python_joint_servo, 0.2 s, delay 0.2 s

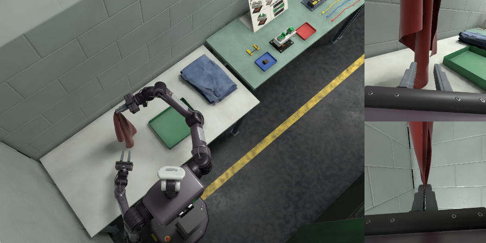R joints 68 34 -33 79 -71 17 -124, 624 -56 570, 25 92 -31, -96 27 0, 2. L joints -10 18 -17 96 -24 4 9, 516 40 179, 72 -67 -17, -68 -73 0, 33. Torso joints 882. Base. Camera -140 115 2206, 27 -24 -93, -64 -77 1
right.servo_j([1.196, 0.602, -0.569, 1.387, -1.245, 0.297, -2.168])
right.gripper.move(0.002)
left.servo_j([-0.168, 0.307, -0.293, 1.673, -0.422, 0.069, 0.155])
left.gripper.move(0.033)
torso.move(0.882)
base.move(0.000, 0.000, 0.000)

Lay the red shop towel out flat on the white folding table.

right.servo_j([1.196, 0.602, -0.570, 1.386, -1.244, 0.297, -2.170])
right.gripper.move(0.001)
left.servo_j([-0.211, 0.113, -0.375, 1.647, -0.169, -0.005, -0.002])
